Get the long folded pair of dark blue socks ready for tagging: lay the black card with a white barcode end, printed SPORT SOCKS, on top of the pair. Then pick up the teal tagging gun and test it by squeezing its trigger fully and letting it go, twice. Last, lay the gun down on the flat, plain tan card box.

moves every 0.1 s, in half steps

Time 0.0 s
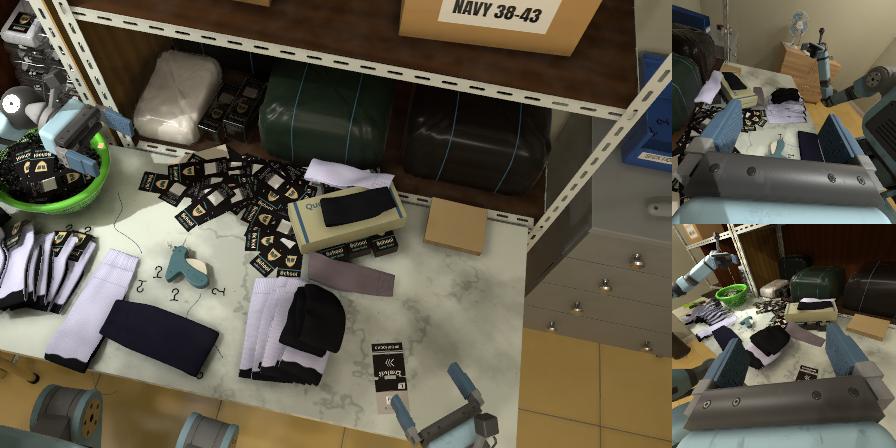C563 R543724296453509588588499547094e517799216 L412715394591507460461488409094e286743367

hold
R500498500 L500498500
R500490500e500490500 L500490500e500490500
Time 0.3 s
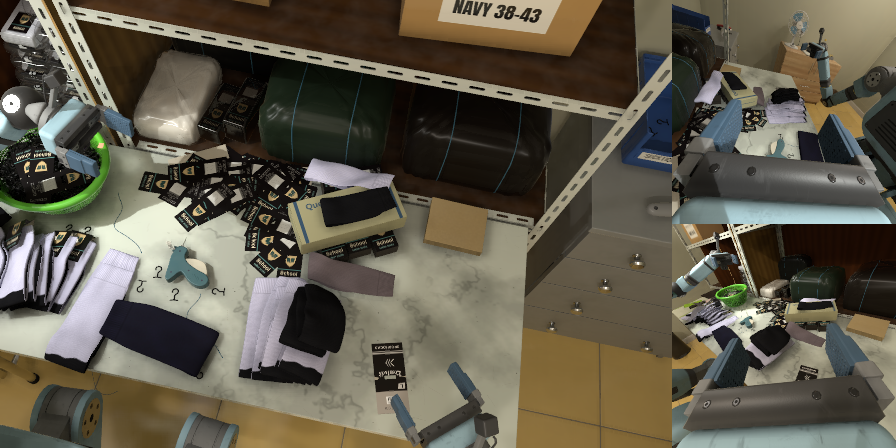C563 R543724296453509588588499547094e517799216 L412715394591507460461488409094e286743367

R500480500e498478501 L500480500e500478500
R500470500e497470499 L500470500e500470500
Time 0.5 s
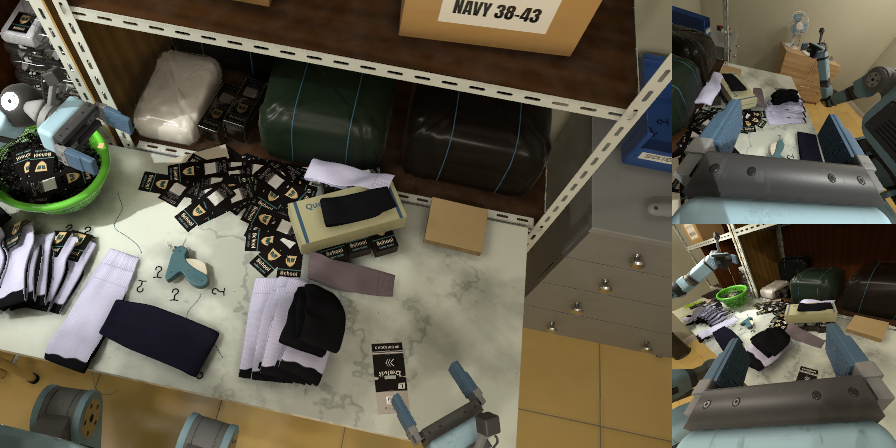C563 R543722296453509588588499547094e517796217 L412714394591507460461488409094e286741367

R500464500e500462500 L500464500e500464500
R500454500e504458500 L500454500e500456500
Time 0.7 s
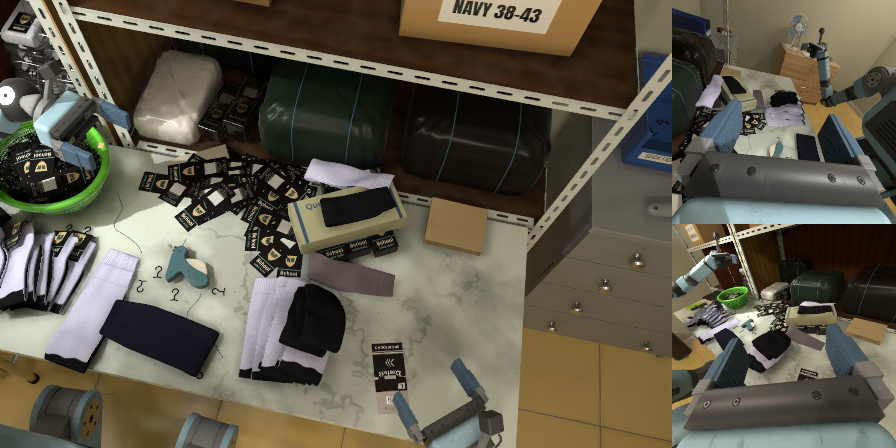C563 R543717296453509588588499547094e517792216 L412709394591507460461488409094e286737367

R500450500e507454501 L500450500e501454502
R500452500e504456500 L500452500e500456500
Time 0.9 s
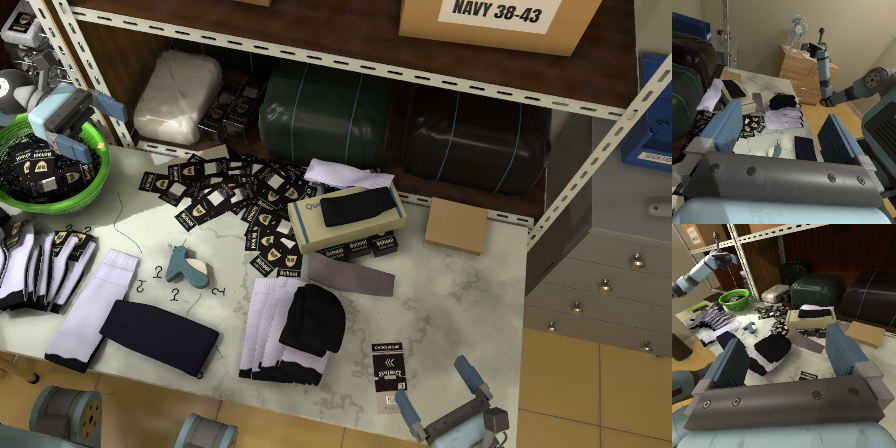C563 R543712296453509588588499547094e518787217 L412703394591507460461488409094e286732367

R500458500e500458500 L500458500e500458500
R500458500e500458500 L500456500e500458500
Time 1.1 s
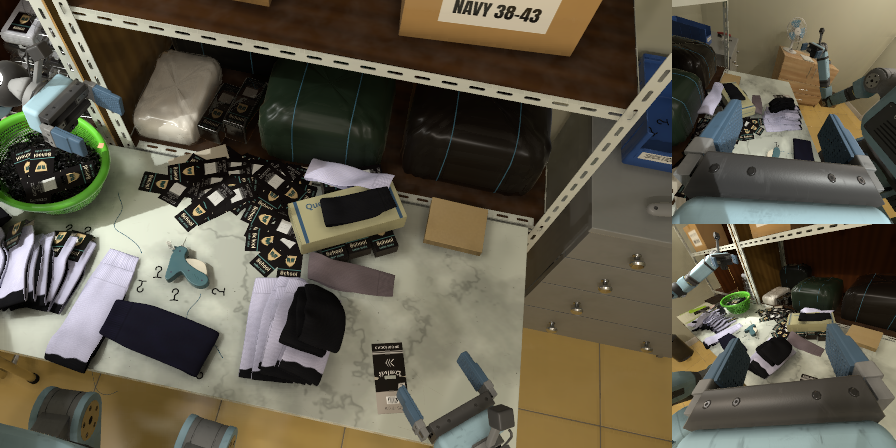C563 R543707296453509588588499547094e518782217 L412698394591507460461488409094e286727367

R500456500e502458499 L500456500e500458500
R500460500e500460500 L500460500e500460500
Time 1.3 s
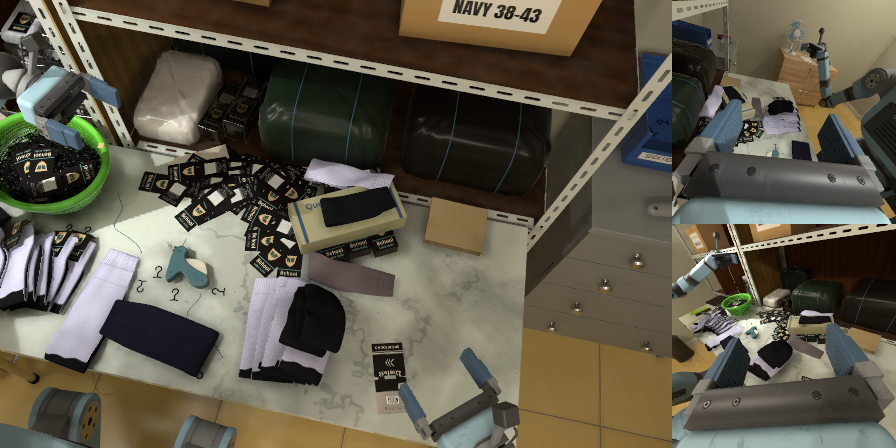C563 R543702296453509588588499547094e519778217 L412693394591507460461488409094e286722367

R500462500e500462500 L500462500e500460500
R500462500e500462500 L498462501e500462500
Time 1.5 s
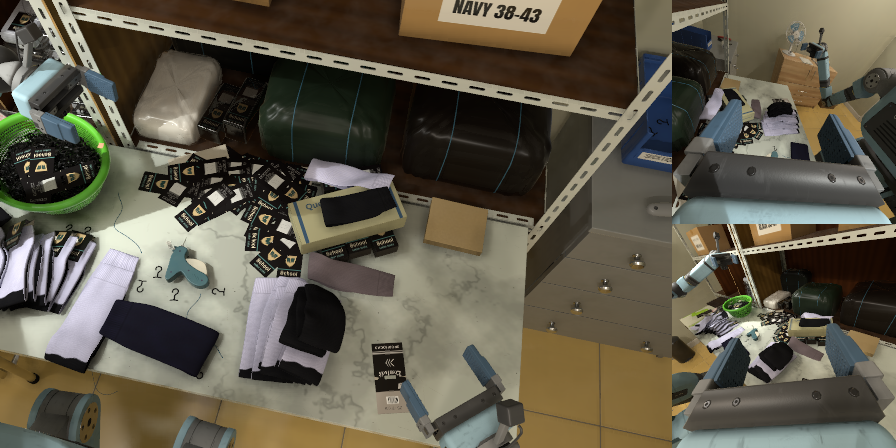C563 R543699296453509588588499547094e519773217 L412690394591507460461488409094e286718367

R500462500e498462501 L498462501e500462500
R500460500e498460501 L500462500e500460500
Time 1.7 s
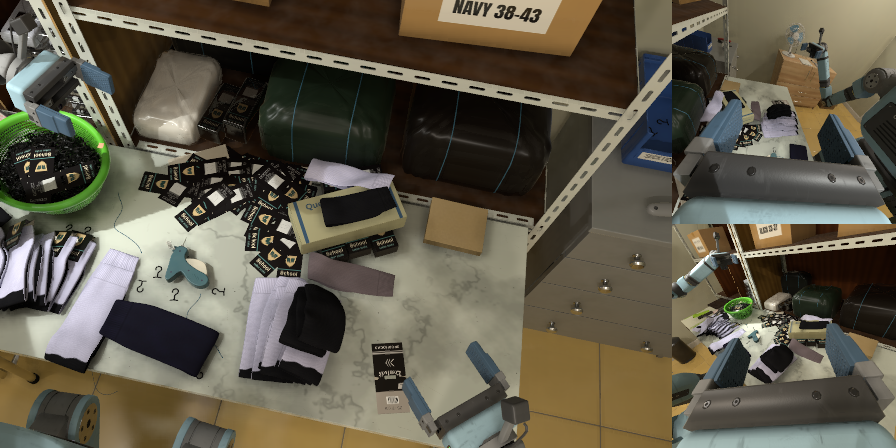C563 R543693296453509588588499547094e519769217 L412685394591507460461488409094e286714367

R500458500e500458500 L500460500e500458500
R500458500e500458500 L500458500e500458500
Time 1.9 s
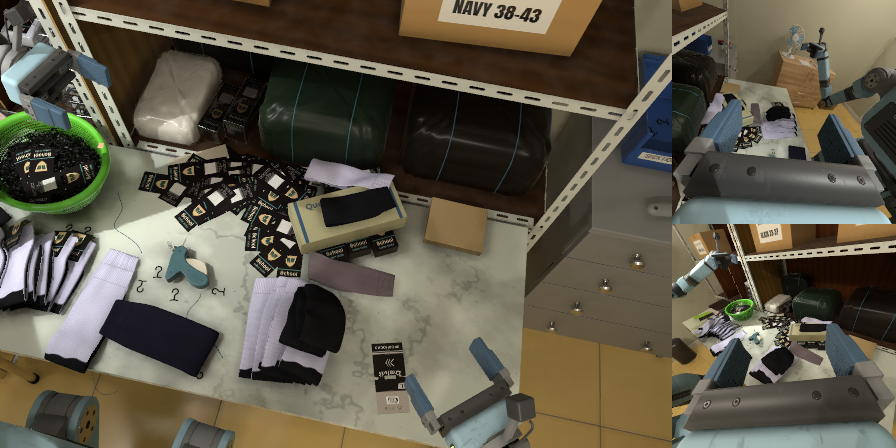C563 R543690296453509588588499547094e519764217 L412681394591507460461488409094e286709367

R500460500e499460498 L500458500e500458500
R500462500e499460498 L500460500e500460500
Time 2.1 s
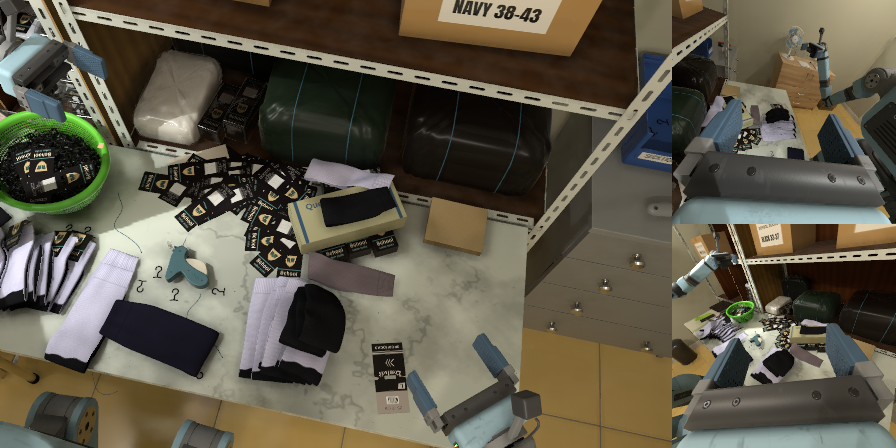C563 R543685296453509588588499547094e519760217 L412676394591507460461488409094e286704367

R500462500e498462501 L500462500e500462500
R500460500e498462501 L500462500e500462500
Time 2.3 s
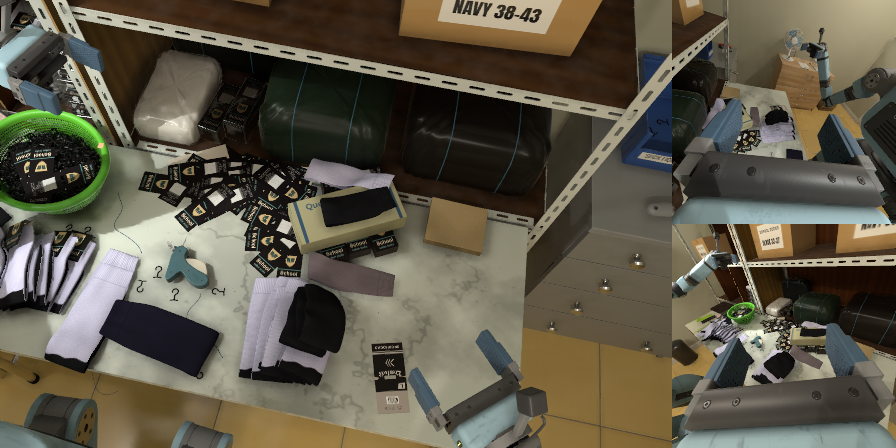C563 R543680296453509588588499547094e518755217 L412671394591507460461488409094e286700367

R500460500e500460500 L500460500e500460500
R500460500e500460500 L500460500e500460500
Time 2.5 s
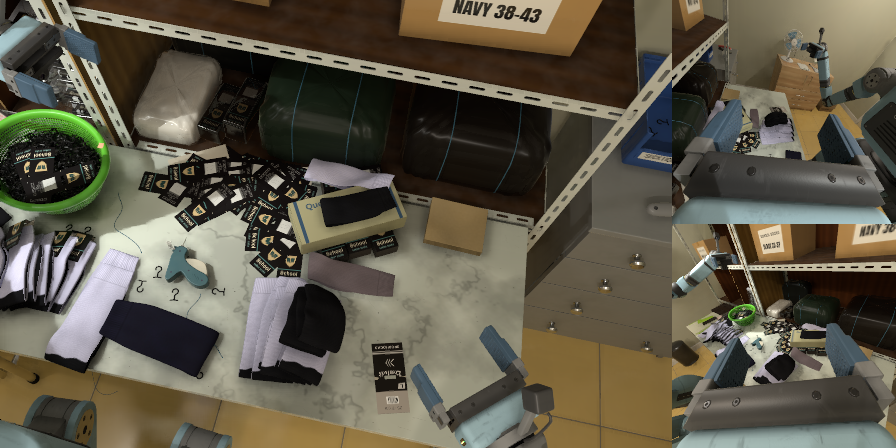C563 R543676296453509588588499547094e518751217 L412668394591507460461488409094e286695367

R500462500e500460500 L500460500e500460500
R500466500e496462500 L500466500e500462500
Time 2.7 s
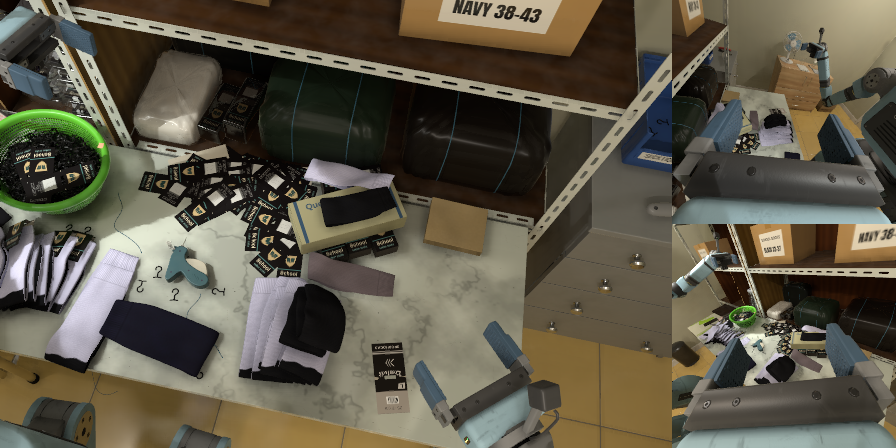C563 R543672296453509588588499547094e518746217 L412663394591507460461488409094e286691367

R500472500e490466498 L500474500e499466498
R500482500e493478499 L500482500e499478498
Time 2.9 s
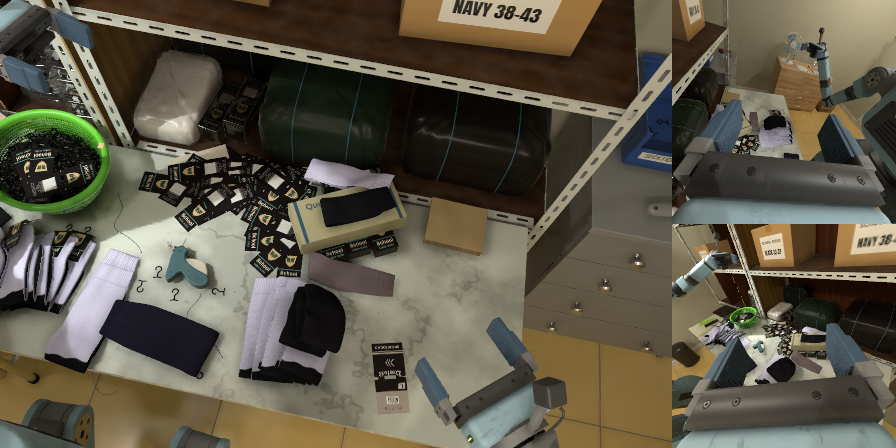C563 R543667296453509588588499547094e517742216 L412659394591507460461488409094e286687367

hold
hold
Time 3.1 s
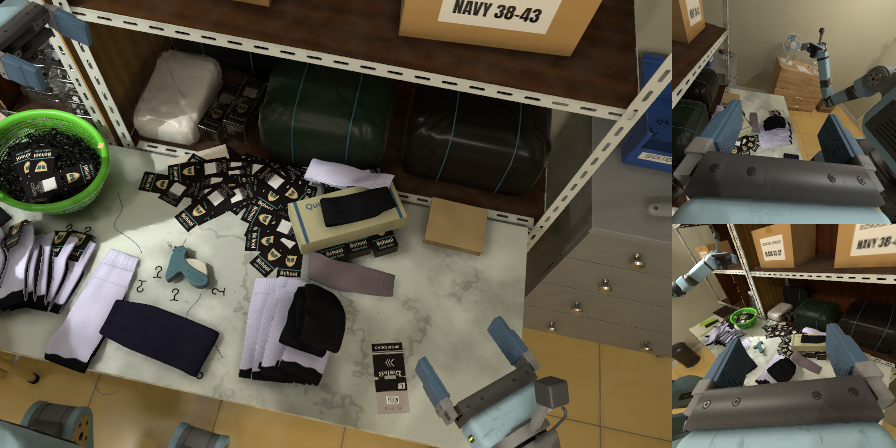C563 R543667296453509588588499547094e517742216 L412658394591507460461488409094e286686367

R499518503496502500488
R500542504492506497500
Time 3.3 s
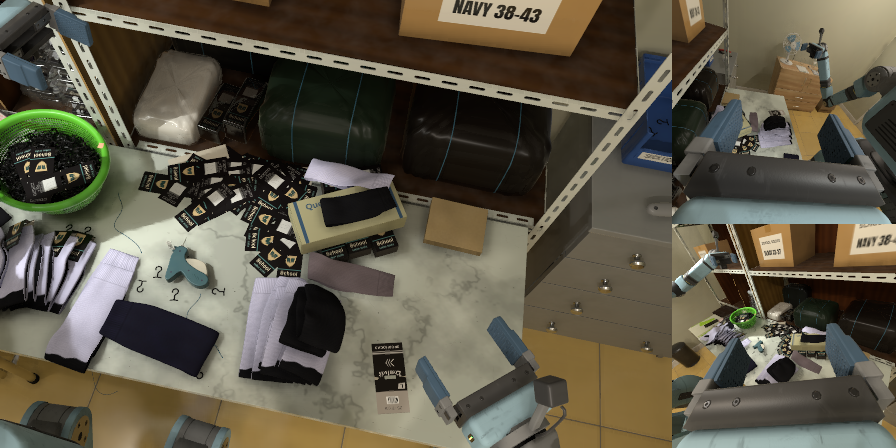C563 R543669296454510588589499546094e516742216 L412658394591507460461488409094e286686367

R498570505488508497500
R499590509483510496500
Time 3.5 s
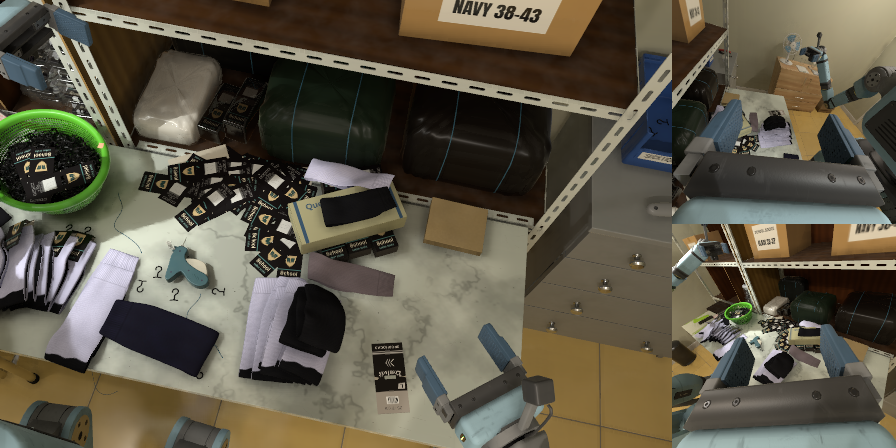C563 R543676297457515589590500544082e512744213 L412658394591507460461488409094e286686367

R499602509481512495500
R499606509481512495500
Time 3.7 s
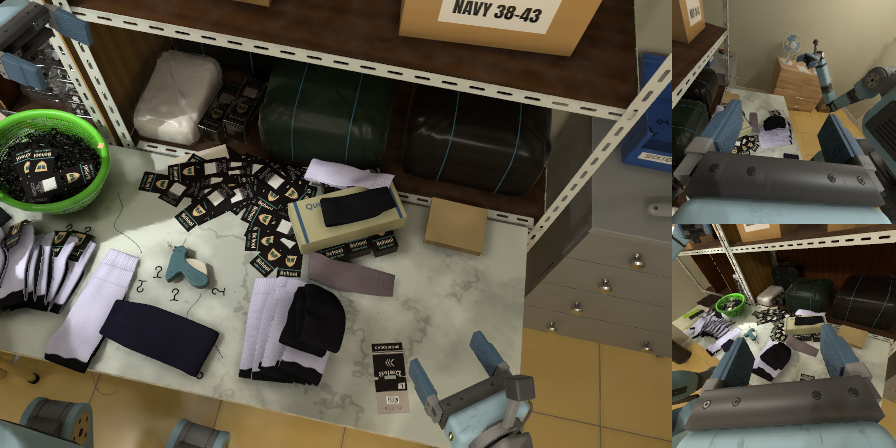C563 R543687298461522590592501539082e506746209 L412658394591507460461488409094e286686367

R499606509481514495500
R498604510480514493500
